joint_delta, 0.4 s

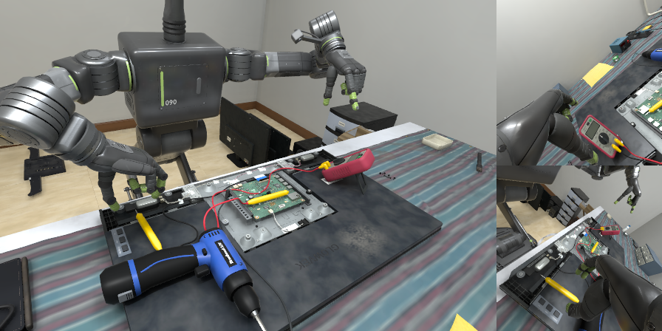R joints 86 59 -60 95 118 -90 -58, 461 -246 130, 0 2 -100, -13 99 1, 58, tips 15 10 125, 24 83 126, 7 83 126, -10 41 66, -21 39 60. L joints 99 76 -57 126 76 -77 40, 467 290 251, 25 -4 -97, -95 16 -26, 69, tips 15 12 123, 15 -101 125, 6 -43 74, -10 -40 66, -21 -39 60. Torso joints 189. Camera 915 -319 477, -69 50 -53, 55 83 8

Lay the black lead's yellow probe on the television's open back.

R517534527505525494544512t500494499i500506499m500506499l500500500 L500500500499500500500501t500501499i500496498m500500500r500500499l500500500
